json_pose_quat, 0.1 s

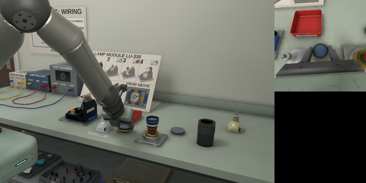R 336 446 24, -8 68 -73, 99 11 -1, 51. Base. Camera 775 -348 405, -42 87 -26, 90 44 2
{"arm": {"position": [0.336, 0.446, 0.024], "rotation": [0.274, -0.622, -0.692, -0.243], "gripper": 0.051}, "base": [0.000, 0.000, 0.000]}

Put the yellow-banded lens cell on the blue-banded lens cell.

{"arm": {"position": [0.336, 0.446, 0.028], "rotation": [0.274, -0.623, -0.691, -0.243], "gripper": 0.040}}
